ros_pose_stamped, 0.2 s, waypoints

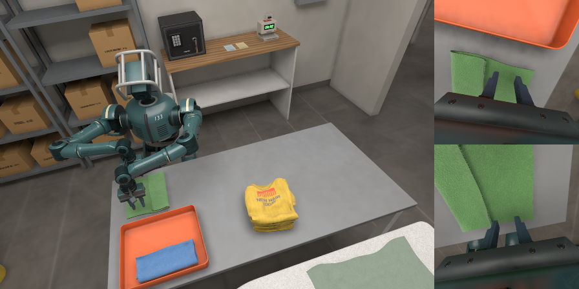R 314 -74 858, 0 0 -100, 25 -97 0, 33. L 504 -25 856, 5 2 -100, 27 -96 -1, 34. Base. Camera 1164 435 1818, -73 -6 -68, 0 100 -9
right_pose: {position: {x: 0.3141, y: -0.0745, z: 0.8581}, orientation: {x: -0.992, y: -0.128, z: 0.000, w: 0.002}}
right_gripper: {position: 0.0335}
left_pose: {position: {x: 0.5039, y: -0.0251, z: 0.8557}, orientation: {x: -0.990, y: -0.135, z: -0.028, w: 0.007}}
left_gripper: {position: 0.0343}
base: {forward: 0.0000, left: 0.0000, turn_left: 0.000}

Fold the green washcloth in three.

right_pose: {position: {x: 0.3191, y: -0.0921, z: 0.8611}, orientation: {x: -0.992, y: -0.128, z: 0.001, w: 0.001}}
left_pose: {position: {x: 0.5089, y: -0.0428, z: 0.8577}, orientation: {x: -0.990, y: -0.140, z: -0.028, w: 0.007}}
base: {forward: 0.0001, left: 0.0000, turn_left: 0.000}
